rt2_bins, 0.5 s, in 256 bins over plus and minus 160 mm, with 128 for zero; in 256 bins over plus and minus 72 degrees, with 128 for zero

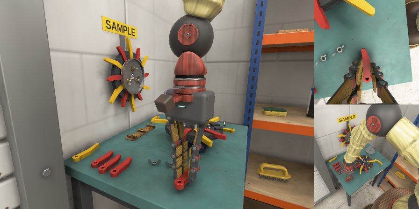R 504 36 39, 0 -1 -100, -97 26 0, 16. Base. Camera 430 372 260, 39 -90 -21, -92 -39 0

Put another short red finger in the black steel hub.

0 115 55 183 128 128 97 236 128 128 128
